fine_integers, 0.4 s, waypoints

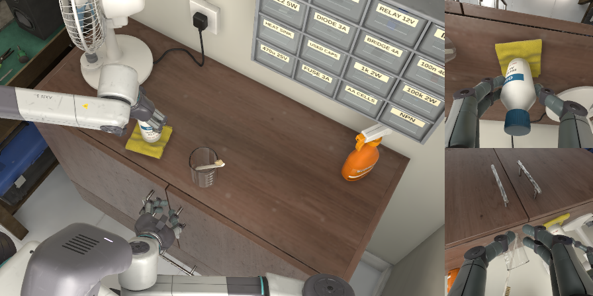R 406 117 855, 68 27 -68, -6 95 32, 11, tips 0 -14 146, 12 14 146, -12 13 147. L 571 288 894, 25 3 -97, -9 100 0, 43, tips 0 31 145, 12 -29 147, -12 -30 147. Camera 118 -215 1950, 41 25 -88, 53 -85 1
40644,11657,85495,811,23535,4127,1092,0,-1448,14579,1152,1361,14636,-1151,1347,14661,57090,28824,89418,-1227,28822,221,4338,0,3085,14522,1152,-2883,14677,-1151,-3045,14657

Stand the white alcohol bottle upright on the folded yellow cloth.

40611,11657,85522,817,23526,4150,1123,0,-1461,14586,1152,1316,14682,-1151,1294,14681,57071,28838,88590,-1216,28803,242,2851,0,1418,14041,1151,-1503,14367,-1152,-1654,14359
